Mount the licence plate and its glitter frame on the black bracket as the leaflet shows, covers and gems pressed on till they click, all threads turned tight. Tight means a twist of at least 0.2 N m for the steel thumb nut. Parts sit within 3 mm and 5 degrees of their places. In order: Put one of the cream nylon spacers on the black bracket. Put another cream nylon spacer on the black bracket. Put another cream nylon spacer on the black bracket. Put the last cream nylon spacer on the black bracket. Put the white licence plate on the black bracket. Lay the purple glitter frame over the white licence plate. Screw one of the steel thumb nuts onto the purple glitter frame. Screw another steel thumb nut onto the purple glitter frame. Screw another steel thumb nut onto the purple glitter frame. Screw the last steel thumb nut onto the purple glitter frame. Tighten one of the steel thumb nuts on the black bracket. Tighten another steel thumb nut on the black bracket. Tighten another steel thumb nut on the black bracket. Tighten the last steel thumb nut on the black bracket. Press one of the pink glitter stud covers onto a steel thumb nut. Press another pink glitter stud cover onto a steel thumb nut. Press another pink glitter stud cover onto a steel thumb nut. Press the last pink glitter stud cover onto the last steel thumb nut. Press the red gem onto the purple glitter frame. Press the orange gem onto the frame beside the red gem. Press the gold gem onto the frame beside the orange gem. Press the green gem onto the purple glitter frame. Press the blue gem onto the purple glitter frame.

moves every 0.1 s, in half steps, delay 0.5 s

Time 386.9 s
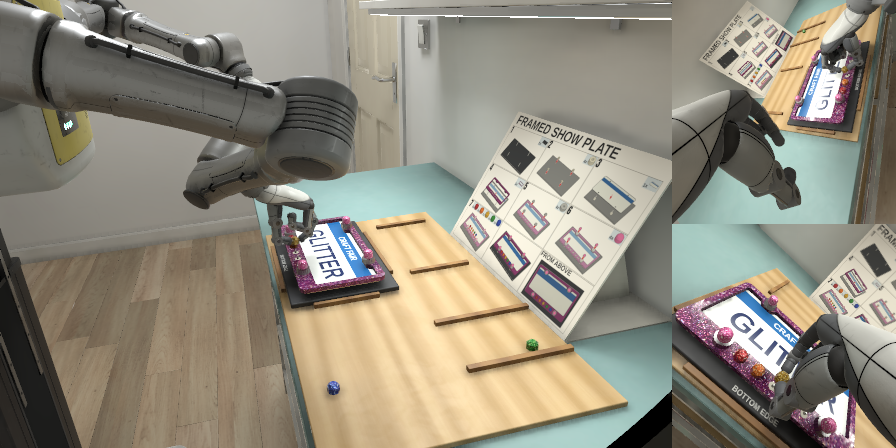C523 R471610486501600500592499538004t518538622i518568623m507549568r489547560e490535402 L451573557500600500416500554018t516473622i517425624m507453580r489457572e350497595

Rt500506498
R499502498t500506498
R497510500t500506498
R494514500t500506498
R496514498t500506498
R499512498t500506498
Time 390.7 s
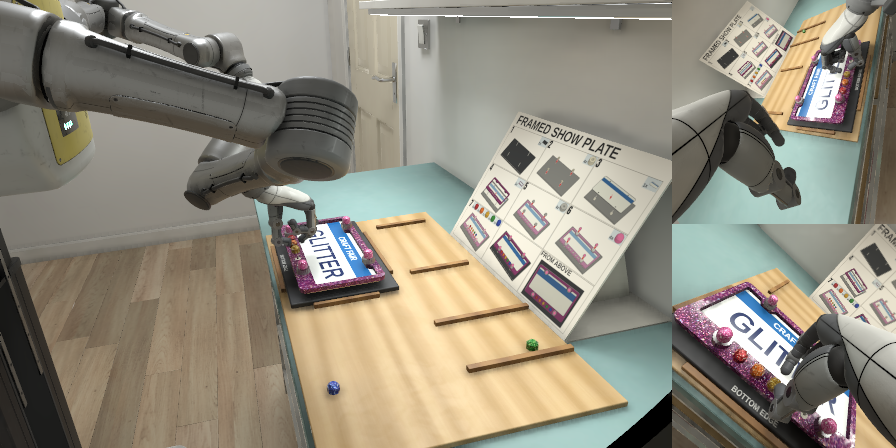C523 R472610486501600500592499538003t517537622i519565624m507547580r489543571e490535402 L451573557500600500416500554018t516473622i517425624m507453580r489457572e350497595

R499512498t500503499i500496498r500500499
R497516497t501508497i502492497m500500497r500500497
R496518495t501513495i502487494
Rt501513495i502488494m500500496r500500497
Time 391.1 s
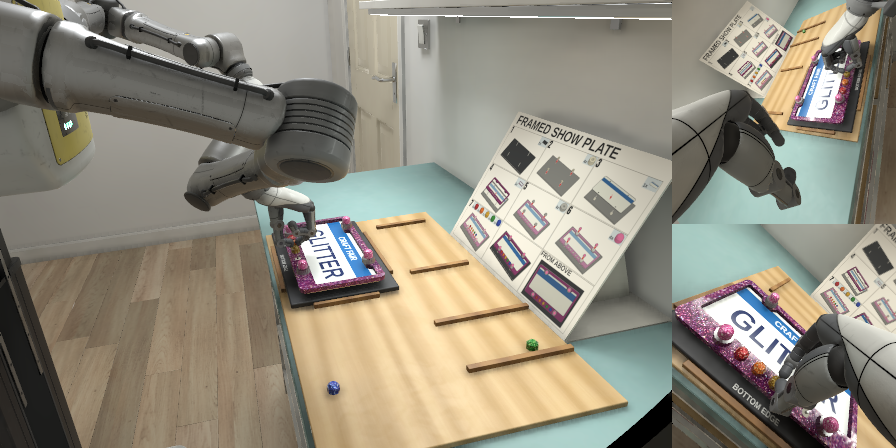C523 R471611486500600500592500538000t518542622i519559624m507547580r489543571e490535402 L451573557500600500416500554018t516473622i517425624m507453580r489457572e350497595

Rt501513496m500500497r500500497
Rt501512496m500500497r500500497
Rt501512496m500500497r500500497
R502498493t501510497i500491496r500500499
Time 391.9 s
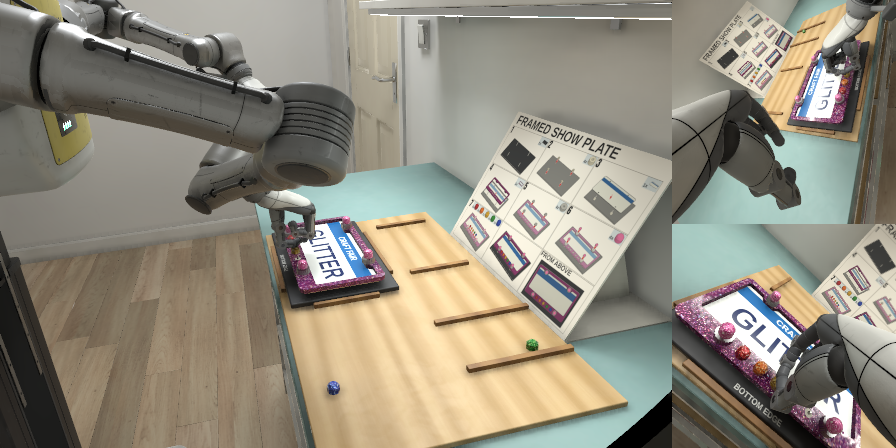C523 R472612486500600500592500538000t519545620i522555621m507547574r489544566e489537402 L450573557500600500416500554018t516473622i517425624m507453580r489457572e350497596

R580494430500504500500e511466419
R580502430500504500500e507466422
R581504432500504500500e501472425
R580504430500504500500e495480427
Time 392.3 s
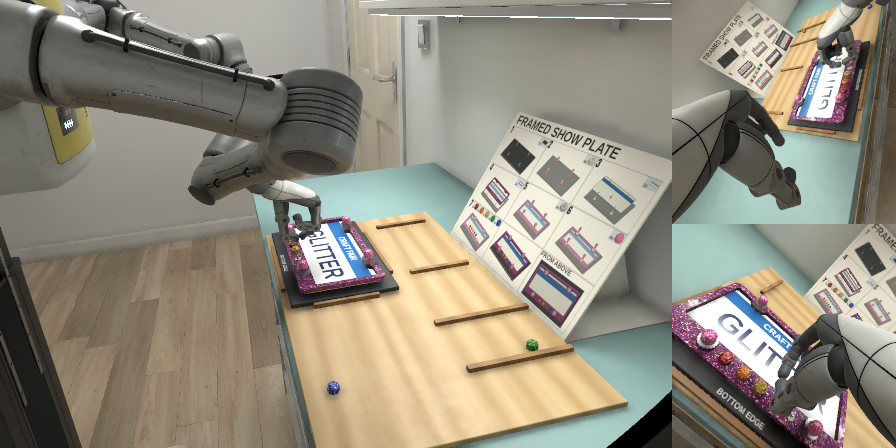C523 R476606483500600500593500537000t518539621i520562622m507547577r489543569e491532398 L451573558500600500416500554018t516473622i517425624m507453580r489457572e350497596

R578504429502506499500e493478432
R580504427502506499500
R580504430500504500500
R580506430500504500500e488482447
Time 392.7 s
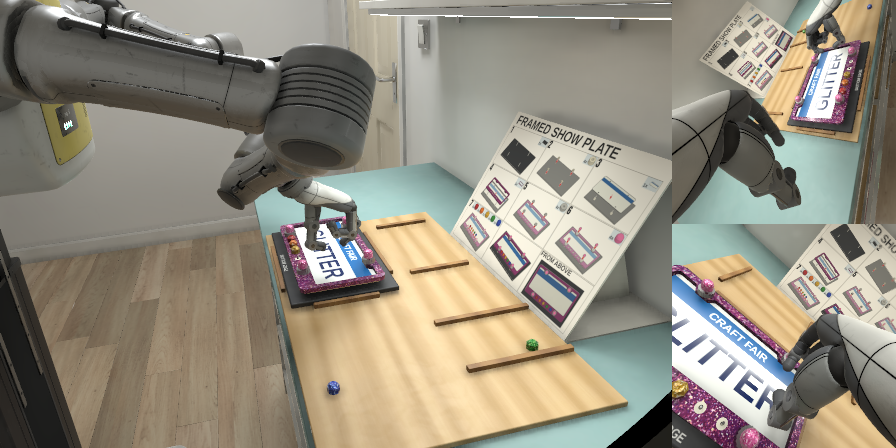C523 R493606468500600500594500534014t516529622i518572623m507547580r489543571e494525381 L451573557500600500416500554018t516473622i517425624m507453580r489457572e350497595

R580506430500506497500e489480454
R578504429500506497500
R580504430
R580504430502504499500
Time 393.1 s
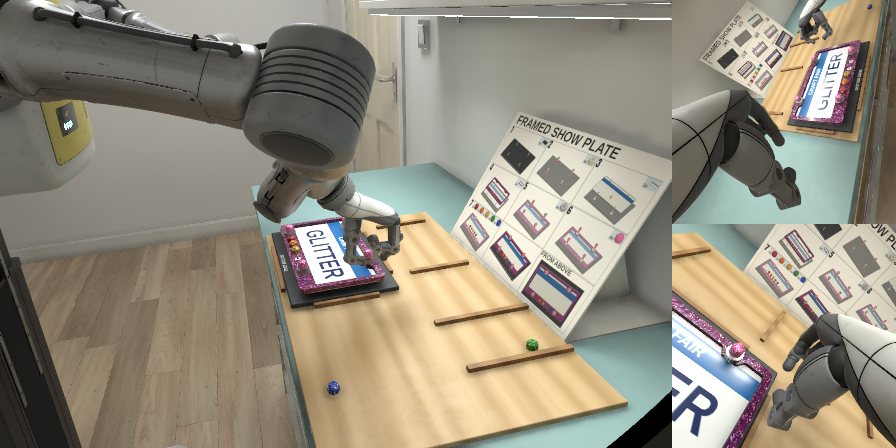C523 R511607453500600500595500531015t516529622i518572623m507547580r489543571e492520365 L451573557500600500416500554018t516473622i517425624m507453580r489457572e350497595

R578504429502506499500e493490480
R578504429
R580504430500504500500
R580506430500506500500
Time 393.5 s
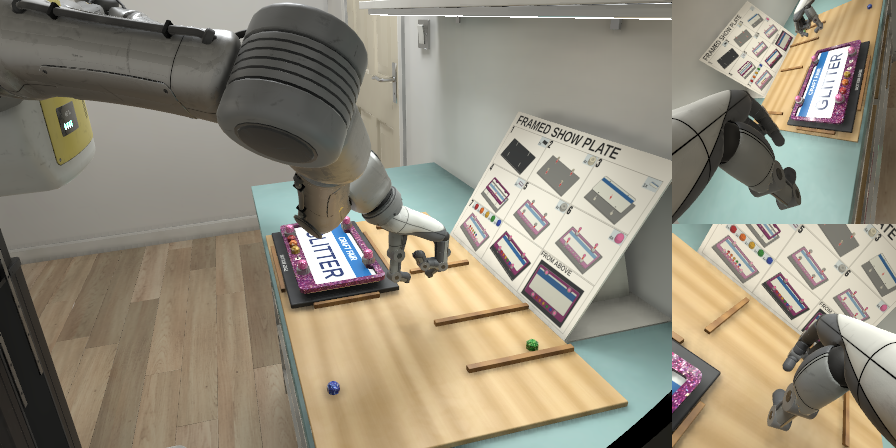C523 R529608438500600500596500528015t516529622i518572623m507547580r489543571e490516355 L451573557500600500416500554018t516473622i517425624m507453580r489457572e350497595

R578506431500506497500
R566516442e501508507
R544532459
R524530479
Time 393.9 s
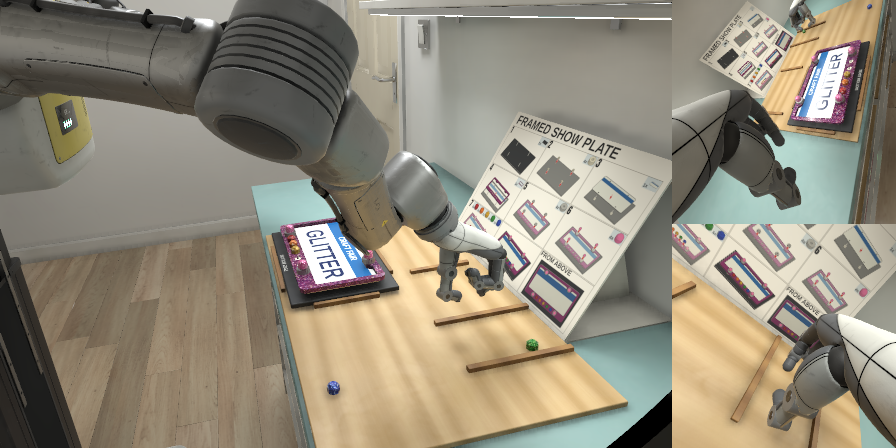C523 R547610424500600500597500525015t516529622i518572623m507547580r489543571e488513349 L451573557500600500416500554018t516473622i517425624m507453580r489457572e350496596

R506516492
hold
hold
hold
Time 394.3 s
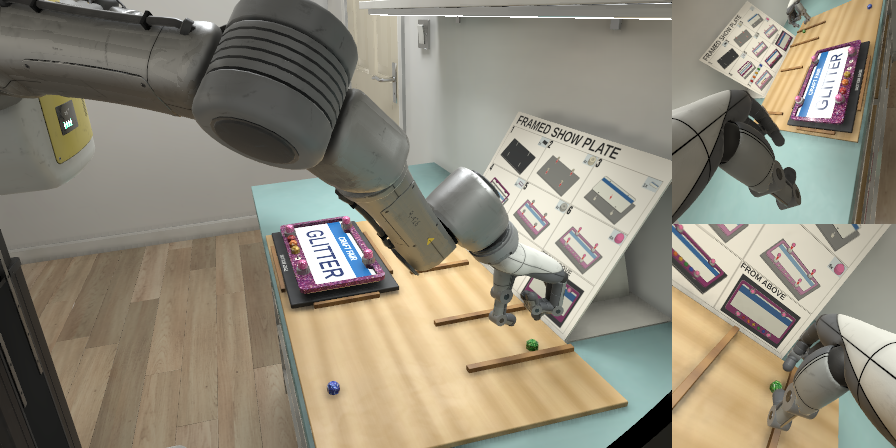C523 R563613410500600500598500522015t516529622i518572623m507547580r489543571e487514348 L451573557500600500416500554018t516473622i517425624m507453580r489457572e350496596

hold
R500510500
R500522500
R499526498
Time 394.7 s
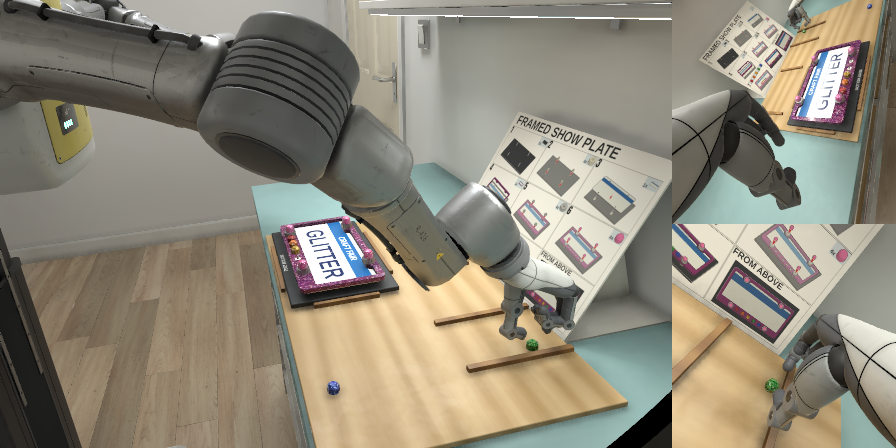C523 R565616409501600500598499522015t516529622i518572623m507547580r489543571e487517349 L451573557500600500416500554018t516473622i517425624m507453580r489457572e350496595

R499522498
R499516498
R497508500
hold
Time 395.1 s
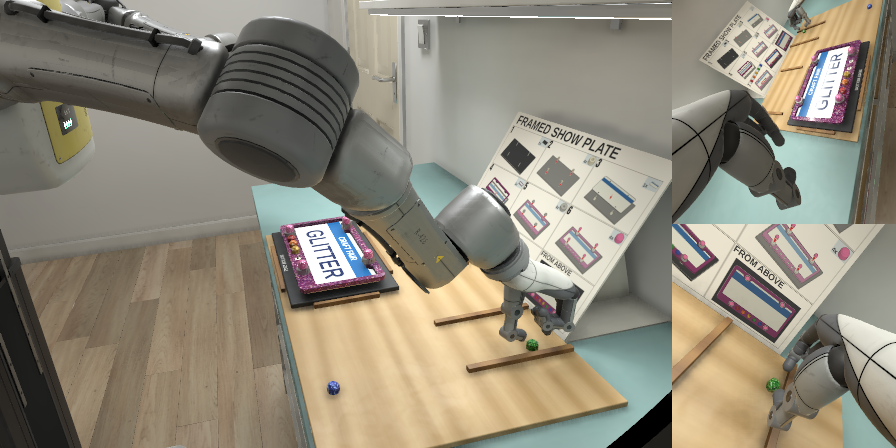C523 R565618409501600500598499522015t516529622i518572623m507547580r489543571e487518350 L451573557500600500416500554018t516473622i517425624m507453580r489457572e350496596

hold
R499502498i500500501
Rt500503500i500497500
Rt501505501i500496501
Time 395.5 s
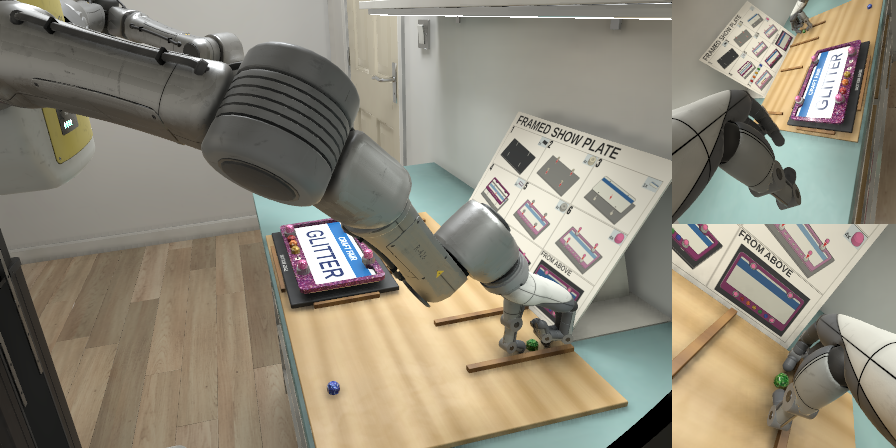C523 R565623409501600500598499522014t516529622i518572623m507547580r489543571e487522351 L451573557500600500416500554018t516473622i517425624m507453580r489457572e350496596

hold
Rt501505500i501496500
Rt501506500i501495500
Rt501506500
Rt501506500i500495500
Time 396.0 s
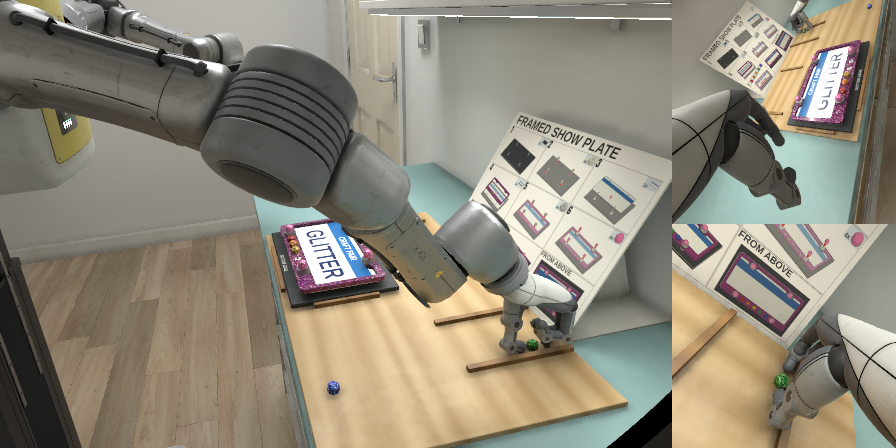C523 R565623409501600500598499522013t516530622i518571623m507547580r489543571e487523351 L451573557500600500416500554018t516473622i517425624m507453580r489457572e350496596

Rt500502499i500497499
Rt500504497i501494497m500500497r500500498
Rt500506497i501492497r500500497
Rt500506498m500500496r500500497
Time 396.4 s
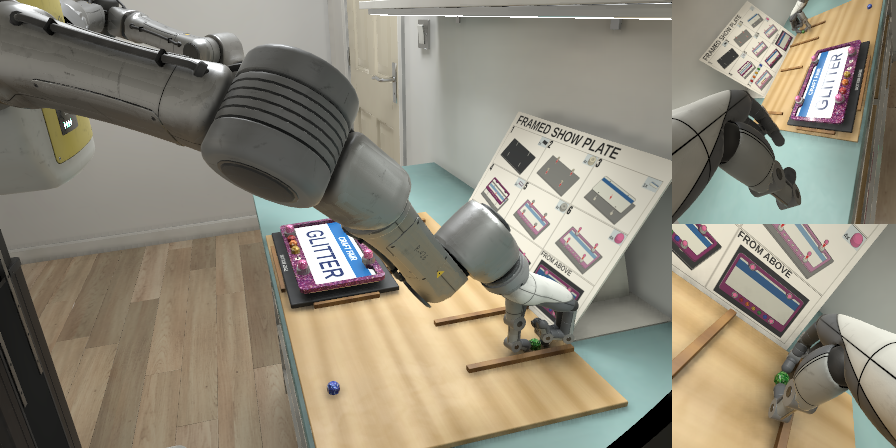C523 R565622409501600500598499522005t517537623i518569624m507547580r489543571e487523351 L451573557500600500416500554018t516473622i517425624m507453580r489457572e350496596

Rt500506498i501493498m500500497r500500497
Rt500506498m500500497r500500497
Rt500506498m500500497r500500497
Rt500506498m500500497r500500497
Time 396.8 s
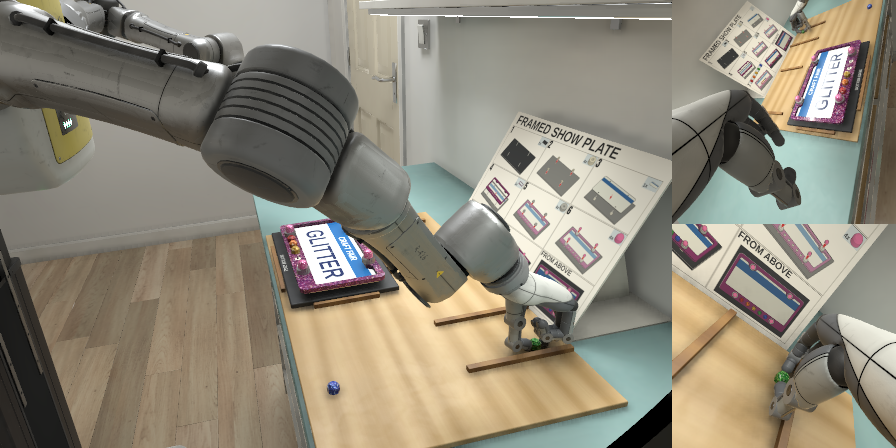C523 R565623409501600500598499522003t518538622i518568623m507547578r489544570e487523351 L451573557500600500416500554018t516473622i517425624m507453580r489457572e350497596

R496498498
R496492498t500506498m500500497r500501497
R493474501
R487448506t500506498m500500497r500501498
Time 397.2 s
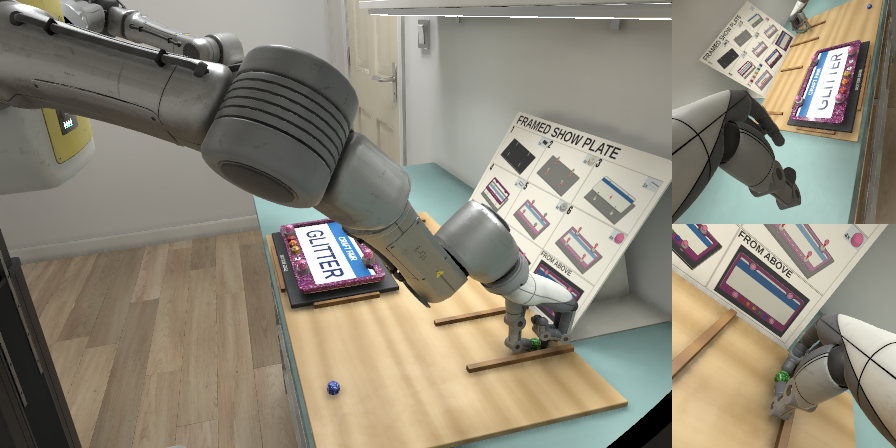C523 R565623409501600500598499522003t518538622i518568623m507547574r489544566e487523351 L451573557500600500416500554018t516473622i517425624m507453580r489457572e350496596

R464440523e505450490
R436452545t500506498m500501498r500501499
R418470561t500506498
R411484568t500506498m500501499r499502499
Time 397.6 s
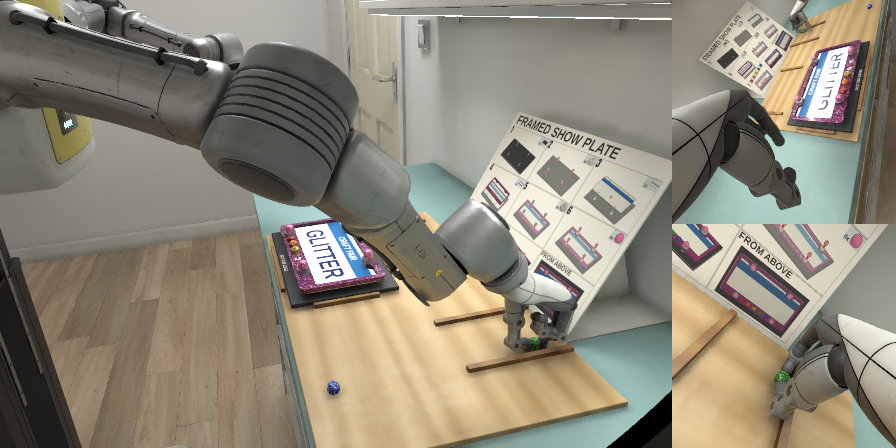C523 R565622409501600500598499522003t518538622i518568624m507547571r489544563e487522351 L451573557500600500416500554018t516473622i517425624m507453580r489457572e350496596

R409492569t500506498e509504519
R408494568t499506498
R408492568t499506498
R408492568t499506498i501493497
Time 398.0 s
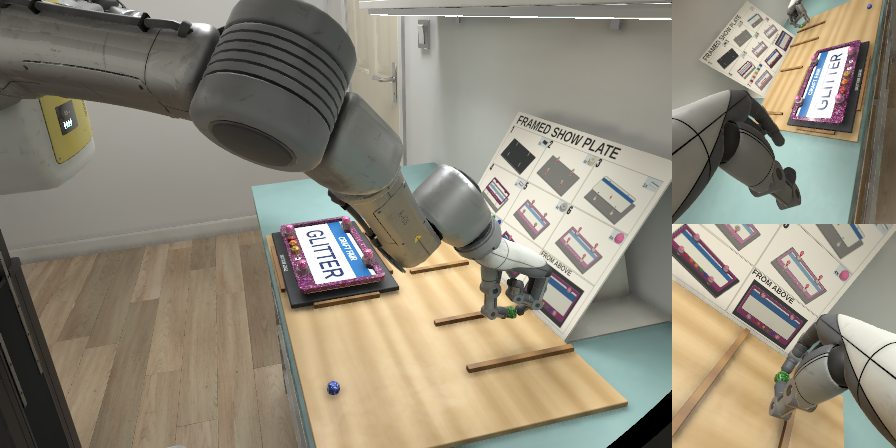C523 R555611416502600500598498522003t518538622i518568624m507548568r489545561e487514348 L451573557500600500416500554018t516473622i517425624m507453580r489457572e350496595

R407494570t499506498e515514545
R409494569t499506498e516516552
R411492568t499506498e515520556
R409492566t499506498e513524563
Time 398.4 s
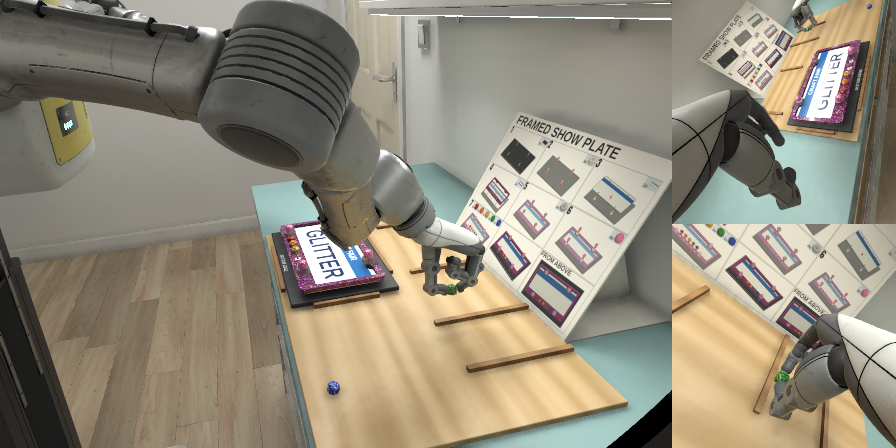C523 R536609431502600500598498522004t518538622i518568624m507548567r488547560e488515349 L451573557500600500416500554018t516473622i517425624m507453580r489457572e350497595

R409492566t499506498e511528570
R409494566t499506498e509530574
R409492566t499506498e506530580
R409492566t499506498e501530587
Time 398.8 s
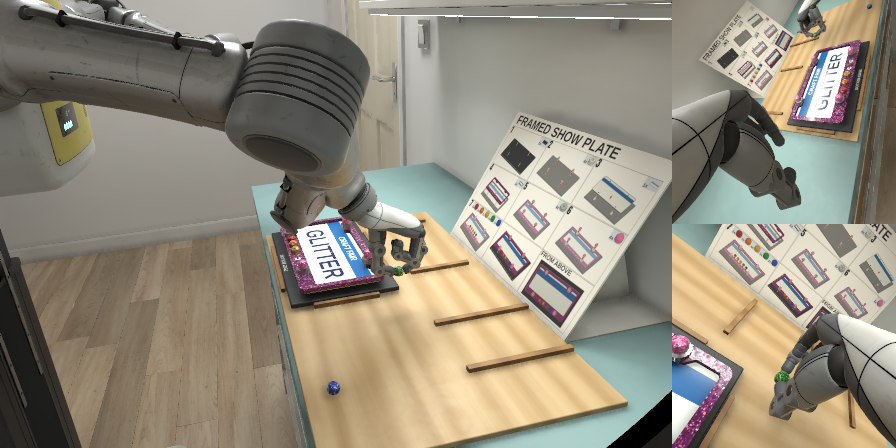C523 R516608446501600500598499522004t518538622i518568623m507548567r488547560e490519358 L451573557500600500416500554018t516473622i517425624m507453580r489457572e350496595

R409494566t499506498e497532591
R411494568t499506498e491534596
R424506556t499506498e486534581
R447526536t499506498e483536557
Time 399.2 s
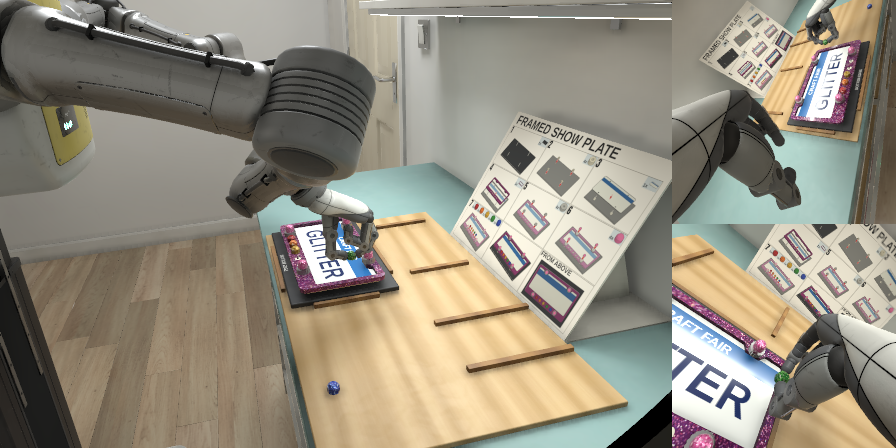C523 R497606461501600500598499522004t518538622i518568623m507548567r488547560e493525372 L451573557500600500416500554018t516473622i517425624m507453580r489457572e350496595

R472530517t499506498e487528530
R490516504t499506498
Rt499506498
Rt499506498
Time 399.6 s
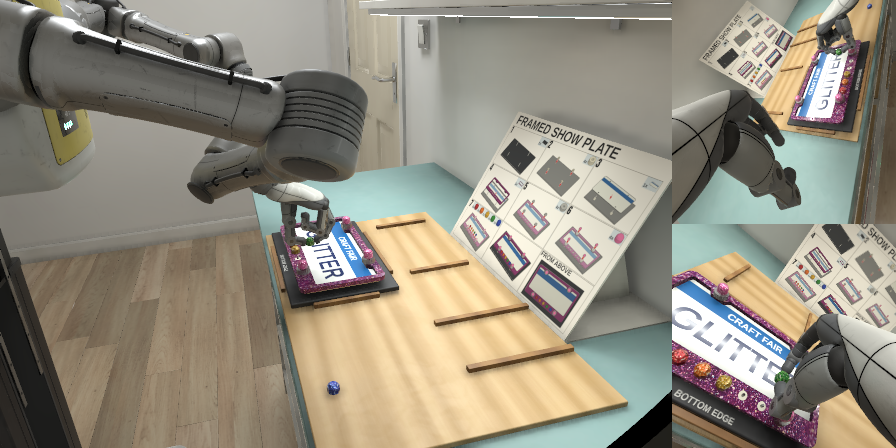C523 R477605476501600500598499522004t518538622i518568623m507548567r488547560e492532391 L451573557500600500416500554018t516473622i517425624m507453580r489457572e350496595

Rt499506498
R499500498t499506498
R497506497t499506498
R499512496t499506498
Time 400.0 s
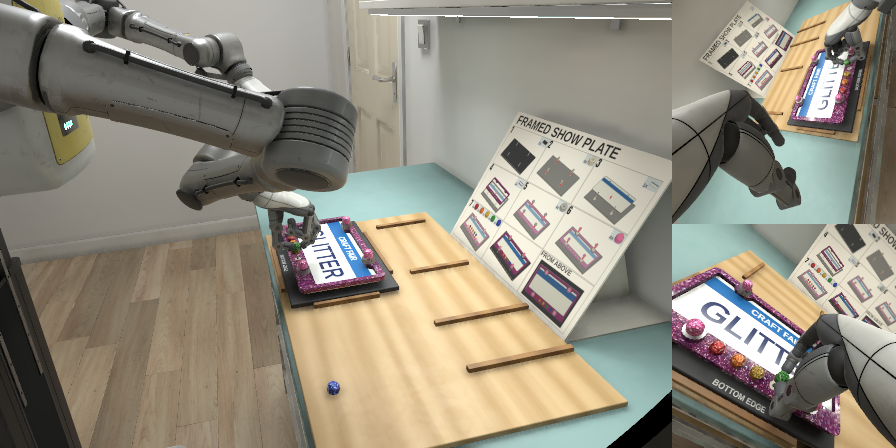C523 R472610479501600500598499522004t518538622i518568623m507548567r488547560e489537399 L451573557500600500416500554018t516473622i517425624m507453580r489457572e350496596

R500514497t499506498
R499512498t499506498
R497508497t499506498
R497506497t499506498
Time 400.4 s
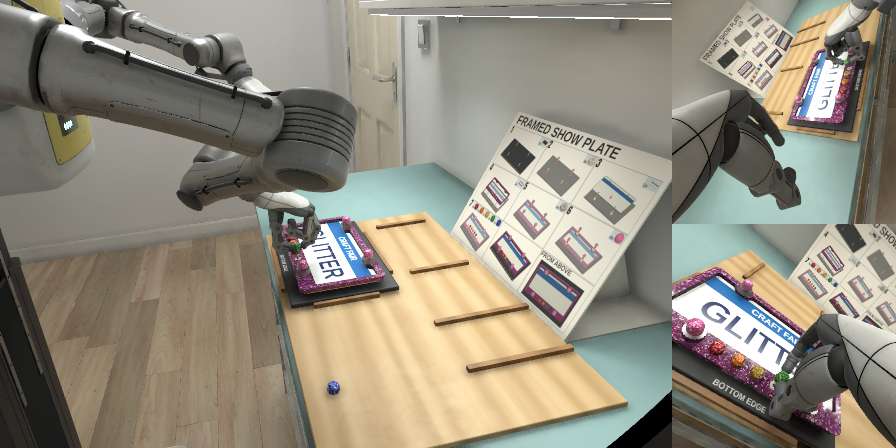C523 R472610480501600500598499522004t518538622i518568623m507548567r488547560e489537399 L451573557500600500416500554018t516473622i517425624m507453580r489457572e350496595

R499504498t499506498
R499502498t499506498
Rt499506498
Rt499506498
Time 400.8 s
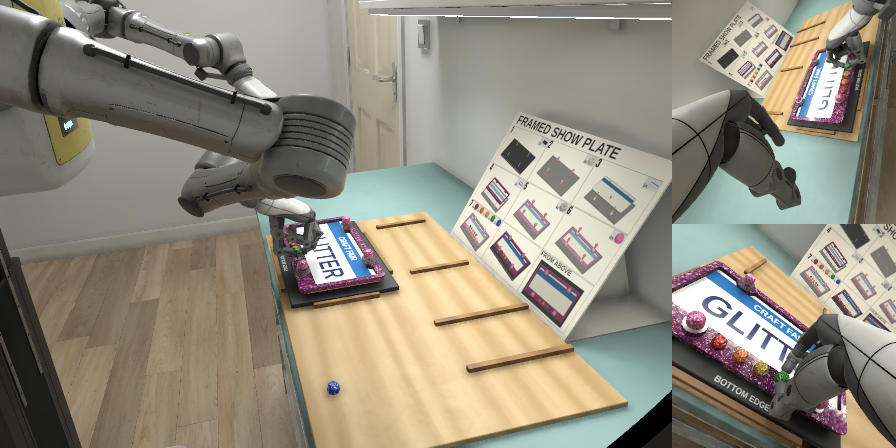C523 R472613479501600500598499522004t518538622i518568623m507548567r488547560e488539399 L451573557500600500416500554018t516473622i517425624m507453580r489457572e350496595

Rt499506498
Rt499506498
Rt500503499i501496499
Rt500501500i500499500
